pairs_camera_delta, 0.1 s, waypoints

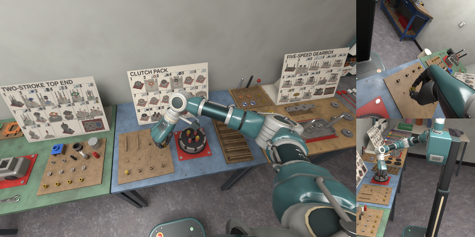R -60 115 662, 0 59 81, -77 52 -37, 1, tips 15 34 125, 16 57 126, 6 44 67, -10 41 59, -21 40 53. Base. Head -11 53. Camera 1529, 0 -60 -80

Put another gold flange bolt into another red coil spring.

position x=+42 y=-30 z=+7 rotation rx=-0.6 ry=-5.4 rz=-7.9 grip=-1 thumb thumb_x=+0 thumb_y=+8 thumb_z=-2 index index_x=+1 index_y=-7 index_z=-2 middle middle_x=+0 middle_y=+0 middle_z=-1 ring ring_x=+0 ring_y=-1 ring_z=+1 little little_x=+0 little_y=+0 little_z=+0 | base forward=+0 left=+0 turn_left=+0.0 | head pan=-0.6 tilt=-0.4
